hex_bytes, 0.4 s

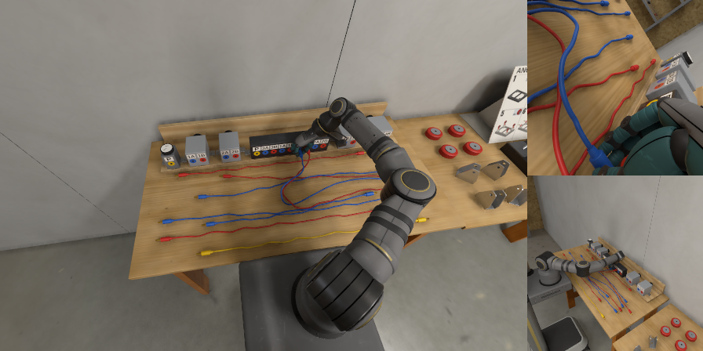R 136 647 557, -3 99 14, -98 0 -21, 8, tips 12 27 105, 19 49 106, 6 48 105. Base. Head -9 55. Camera 1554, 0 82 58, 100 0 0

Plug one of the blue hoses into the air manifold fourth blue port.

7C080380A800800800FFF7F08007FE8008008007FB7F47F37FC801800800800
